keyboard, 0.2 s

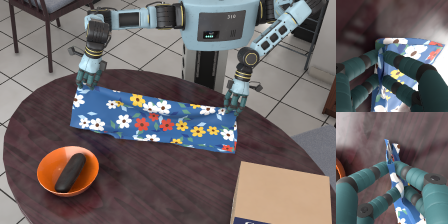R -265 1045 1207, -25 96 -13, 31 20 93, 0, tips 19 -9 130, 19 7 131, -19 22 129, -19 7 127. L 273 1183 1227, -21 87 -44, 19 -40 -89, 0, tips 18 -4 128, 19 -20 129, -19 -22 129, -19 -7 126. Camera 1981, 2 69 72, 100 -2 0

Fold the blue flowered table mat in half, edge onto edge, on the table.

R> a8 r5 s7 k2 e2 l2 L> a4 r27 s27 k1 e2 l2 x1
